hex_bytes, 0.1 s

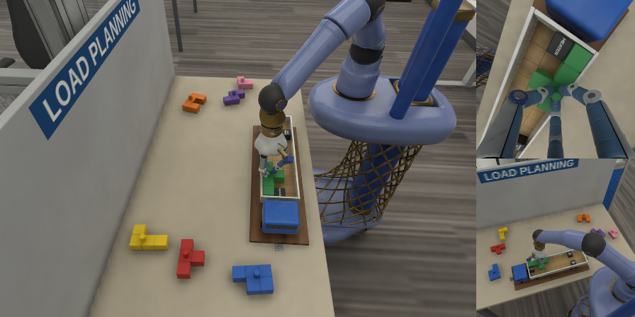R 102 705 628, 4 100 -6, -100 5 4, 10, tips 0 -12 146, 12 7 146, -11 6 145. Base. Camera 803, 1 72 69, 100 -1 0

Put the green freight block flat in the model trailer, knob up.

800802809800800800EE98007348669048A28A670D868882800800800
